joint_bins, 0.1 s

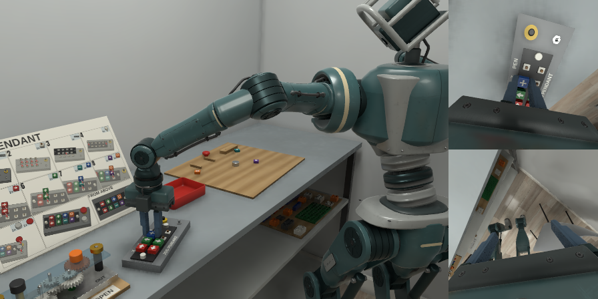R joints 74 52 -55 125 95 -114 71, 358 -213 204, 0 0 -100, 0 -100 0, 110. L joints 71 133 -113 73 -64 61 -95, -66 722 44, 1 0 -100, -41 -91 0, 22. Torso joints 379. Base. Camera -919 695 549, 93 -17 -33, -18 -98 0

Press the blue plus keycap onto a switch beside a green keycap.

128 128 128 128 128 128 128 255 128 128 128 128 128 128 128 81 128 128 128 128
